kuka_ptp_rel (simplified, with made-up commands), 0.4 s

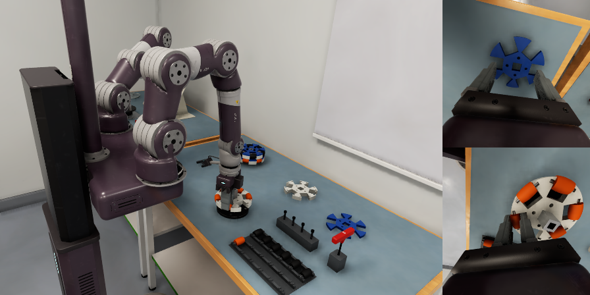R joints -8 8 64 100 1 8 68, 314 -150 57, 0 0 -100, 87 49 0, 20. L joints 29 53 -3 135 2 -5 -31, 306 325 47, 0 0 -100, 1 100 0, 80. Torso joints 770. Base. Camera -246 -859 669, 54 73 -41, 81 -58 4

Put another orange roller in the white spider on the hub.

R: PTP_REL {A1 0.01, A2 -3.15, A3 -1.71, A4 2.57, A5 -0.72, A6 2.37, A7 0.25}
R: GRIP(35.0)
L: PTP_REL {A1 0.03, A2 -0.02, A3 0.02, A4 0.05, A5 -0.04, A6 -0.06, A7 0.01}
